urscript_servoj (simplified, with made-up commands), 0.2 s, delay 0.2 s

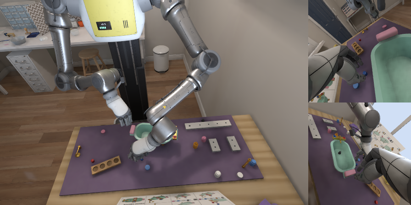R joints 17 15 -56 118 4 -81 33, 468 28 165, 0 1 -100, 83 56 0, 1, tips 16 38 134, 17 64 135, 7 47 80, -11 44 71. L joints 41 36 -66 86 78 -41 -37, 591 82 53, 1 -5 -100, -18 98 -5, 31, tips 15 -27 134, 26 -74 135, 7 -75 135, -11 -44 72. Torso joints 895. Base. Camera 947 163 780, -69 1 -72, 6 100 -5
right: servoj([0.2970, 0.2674, -0.9705, 2.0666, 0.0687, -1.4167, 0.5726])
right: rq_move(252)
right: set_thumb([0.016, 0.038, 0.134])
right: set_index([0.017, 0.064, 0.135])
right: set_middle([0.007, 0.047, 0.080])
right: set_ring([-0.011, 0.044, 0.071])
left: servoj([0.7209, 0.6271, -1.1478, 1.5019, 1.3543, -0.7106, -0.6460])
left: rq_move(178)
left: set_thumb([0.015, -0.027, 0.134])
left: set_index([0.026, -0.074, 0.135])
left: set_middle([0.007, -0.075, 0.135])
left: set_ring([-0.011, -0.044, 0.072])
set_torso([0.895])
set_base([0.000, 0.000, 0.0000])

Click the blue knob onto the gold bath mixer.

right: servoj([0.3161, 0.1952, -1.0595, 1.9717, -0.1382, -1.5211, 0.8912])
right: rq_move(251)
right: set_thumb([0.017, 0.037, 0.135])
right: set_index([0.017, 0.063, 0.136])
left: rq_move(179)
left: set_thumb([0.014, -0.027, 0.134])
left: set_index([0.026, -0.074, 0.136])
set_base([0.000, 0.000, -0.0005])
